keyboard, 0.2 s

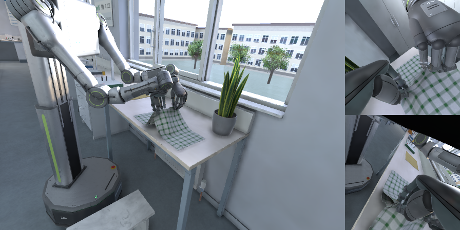R -57 397 923, 16 98 10, -47 -1 88, 0, tips 19 46 148, 29 63 149, 5 63 150, -15 59 145, -32 59 130. L 52 396 1012, -5 100 -3, -57 0 82, 0, tips 20 -45 149, 26 -62 150, 6 -60 150, -15 -57 145, -32 -60 129. Camera 1380, 4 41 91, 100 -9 0

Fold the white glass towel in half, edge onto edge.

R> d8 r24 s12 i2 e1 l3 L> d7 r25 s11
